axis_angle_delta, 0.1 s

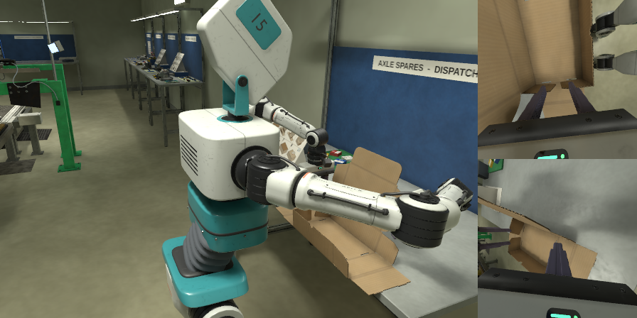R 514 -215 120, 5 60 -80, 10 -80 -59, 0. L 440 110 89, 5 0 -100, -100 1 -5, 59. Base. Camera -296 -893 700, 36 87 -34, 92 -39 0

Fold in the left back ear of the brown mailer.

right position: 3.4 -2.2 -2.6; rotation: 0.43 0.79 -0.43 6.9; gripper: 0.0
left position: 0.0 0.2 -1.5; rotation: -0.07 1.00 -0.07 1.3; gripper: 6.0
base: 0.0 0.0 0.0
